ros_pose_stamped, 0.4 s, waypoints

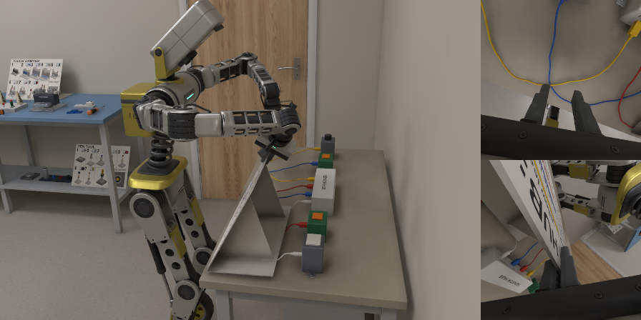R 425 -223 250, -40 51 -76, -88 1 47, 3. L 387 218 152, 7 2 -100, 20 -98 0, 34. Base. Camera 666 -1581 806, -22 90 -37, 98 22 -4
right_pose: {position: {x: 0.4246, y: -0.2233, z: 0.2502}, orientation: {x: -0.616, y: 0.709, z: 0.344, w: 0.014}}
right_gripper: {position: 0.0027}
left_pose: {position: {x: 0.3874, y: 0.2176, z: 0.1525}, orientation: {x: -0.995, y: -0.098, z: -0.036, w: 0.005}}
left_gripper: {position: 0.0339}
base: {forward: 0.0000, left: 0.0000, turn_left: 0.000}

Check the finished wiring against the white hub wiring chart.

right_pose: {position: {x: 0.4504, y: -0.2235, z: 0.2499}, orientation: {x: -0.627, y: 0.709, z: 0.322, w: 0.033}}
right_gripper: {position: 0.0004}
left_pose: {position: {x: 0.3875, y: 0.2177, z: 0.1523}, orientation: {x: -0.995, y: -0.098, z: -0.036, w: 0.005}}
base: {forward: 0.0003, left: 0.0000, turn_left: 0.000}
